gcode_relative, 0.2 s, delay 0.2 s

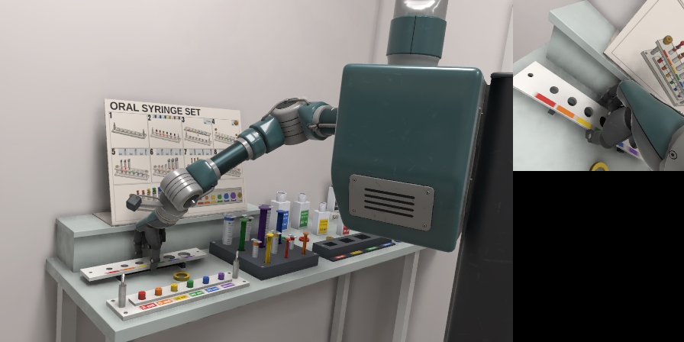R 614 -76 24, 0 0 -100, 96 -28 0, 31, tips 15 15 124, 15 79 125, 6 44 66, -10 40 59, -21 39 54. Base. Camera -87 645 411, 50 -85 -15, -85 -52 10

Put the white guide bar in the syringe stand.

G91 G1 X-22.5 Y6.9 Z26.5 A0.0 B0.0 C0.0 S16.5
M100 (thumb) 0.5 3.8 -0.9
M100 (index) 1.0 -3.1 -0.8
M100 (middle) 0.0 1.0 0.0
M100 (ring) -0.9 0.7 -0.9
M100 (little) -0.3 0.9 -0.9
